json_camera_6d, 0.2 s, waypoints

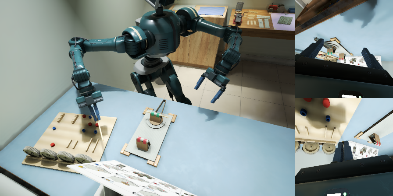R -239 95 783, 28 94 20, 92 -32 21, 5. L 290 -21 836, -43 80 41, 46 59 -67, 110. Base. Camera 712, -9 -72 -69
{"right": {"position": [-0.239, 0.095, 0.783], "rotation": [-0.265, -0.124, 0.956, 0.924, -0.318, 0.214], "gripper": 0.005}, "left": {"position": [0.290, -0.021, 0.836], "rotation": [0.778, 0.100, 0.620, 0.457, 0.587, -0.668], "gripper": 0.110}, "base": [0.000, 0.000, 0.000]}

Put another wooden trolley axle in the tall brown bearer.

{"right": {"position": [-0.228, 0.101, 0.781], "rotation": [-0.375, -0.079, 0.923, 0.858, -0.406, 0.314], "gripper": 0.000}, "left": {"position": [0.290, -0.022, 0.835], "rotation": [0.779, 0.101, 0.619, 0.456, 0.587, -0.669], "gripper": 0.110}, "base": [0.000, 0.000, 0.000]}
